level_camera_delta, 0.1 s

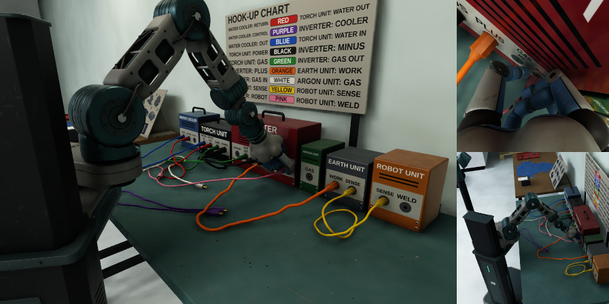R 168 329 917, 52 76 38, 59 0 -81, 27, tips 0 -22 156, -14 0 129, 0 25 158, 23 0 97. Base. Camera 391, -1 28 96, 100 2 0

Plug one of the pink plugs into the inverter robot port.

R501500501500500500499t500498501i501500501m500497500r501500502 B500500500
